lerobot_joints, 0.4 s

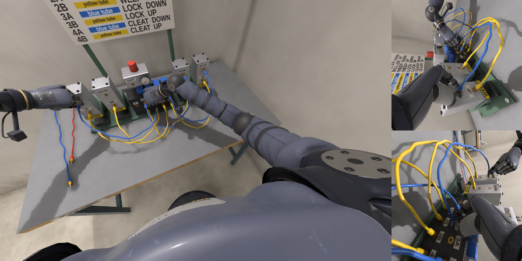R joints 48 12 -48 80 53 -54 -67, 645 39 106, 63 7 -78, -11 99 0, 0, tips 16 38 123, 16 59 125, 6 45 63, -10 43 56, -22 41 51. L joints 106 67 -118 92 129 -33 -95, 616 331 207, 60 6 -80, -11 99 -1, 0, tips 16 -38 123, 16 -59 125, 7 -45 63, -11 -43 56, -22 -42 51. Torso joints 760. Base. Camera 118 -20 607, 50 -16 -85, -30 -95 0
{"right_j1.pos": 47.8, "right_j2.pos": 12.5, "right_j3.pos": -48.5, "right_j4.pos": 79.8, "right_j5.pos": 53.2, "right_j6.pos": -54.3, "right_j7.pos": -67.0, "right_grip.pos": 0, "right_thumb_x.pos": 15.7, "right_thumb_y.pos": 37.6, "right_thumb_z.pos": 123.2, "right_index_x.pos": 15.7, "right_index_y.pos": 58.8, "right_index_z.pos": 124.7, "right_middle_x.pos": 6.4, "right_middle_y.pos": 45.2, "right_middle_z.pos": 62.9, "right_ring_x.pos": -9.7, "right_ring_y.pos": 42.6, "right_ring_z.pos": 56.1, "right_little_x.pos": -21.7, "right_little_y.pos": 41.3, "right_little_z.pos": 51.1, "left_j1.pos": 106.1, "left_j2.pos": 67.1, "left_j3.pos": -118.2, "left_j4.pos": 92.1, "left_j5.pos": 129.2, "left_j6.pos": -32.6, "left_j7.pos": -94.9, "left_grip.pos": 0, "left_thumb_x.pos": 16.0, "left_thumb_y.pos": -38.5, "left_thumb_z.pos": 123.0, "left_index_x.pos": 15.7, "left_index_y.pos": -59.2, "left_index_z.pos": 124.6, "left_middle_x.pos": 6.9, "left_middle_y.pos": -45.0, "left_middle_z.pos": 62.9, "left_ring_x.pos": -10.6, "left_ring_y.pos": -42.7, "left_ring_z.pos": 55.8, "left_little_x.pos": -21.9, "left_little_y.pos": -41.8, "left_little_z.pos": 50.8, "t1.pos": 760.4, "forward.pos": 0.0, "left.pos": 0.0, "turn_left.pos": 0.0}

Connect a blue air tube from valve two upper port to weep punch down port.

{"right_j1.pos": 47.4, "right_j2.pos": 12.8, "right_j3.pos": -48.6, "right_j4.pos": 81.1, "right_j5.pos": 52.7, "right_j6.pos": -54.8, "right_j7.pos": -66.1, "right_grip.pos": 0, "right_thumb_x.pos": 19.8, "right_thumb_y.pos": 61.6, "right_thumb_z.pos": 112.2, "right_index_x.pos": 20.4, "right_index_y.pos": 34.2, "right_index_z.pos": 113.7, "right_middle_x.pos": 6.3, "right_middle_y.pos": 45.3, "right_middle_z.pos": 62.9, "right_ring_x.pos": -9.8, "right_ring_y.pos": 42.2, "right_ring_z.pos": 56.2, "right_little_x.pos": -21.1, "right_little_y.pos": 40.5, "right_little_z.pos": 51.5, "left_j1.pos": 106.6, "left_j2.pos": 67.7, "left_j3.pos": -118.5, "left_j4.pos": 93.1, "left_j5.pos": 128.4, "left_j6.pos": -32.5, "left_j7.pos": -94.2, "left_grip.pos": 0, "left_thumb_x.pos": 19.8, "left_thumb_y.pos": -62.9, "left_thumb_z.pos": 111.6, "left_index_x.pos": 20.4, "left_index_y.pos": -33.5, "left_index_z.pos": 112.4, "left_middle_x.pos": 6.9, "left_middle_y.pos": -45.0, "left_middle_z.pos": 61.9, "left_ring_x.pos": -10.3, "left_ring_y.pos": -42.8, "left_ring_z.pos": 55.7, "left_little_x.pos": -21.5, "left_little_y.pos": -41.8, "left_little_z.pos": 50.7, "t1.pos": 760.4, "forward.pos": -0.2, "left.pos": 0.0, "turn_left.pos": 0.0}
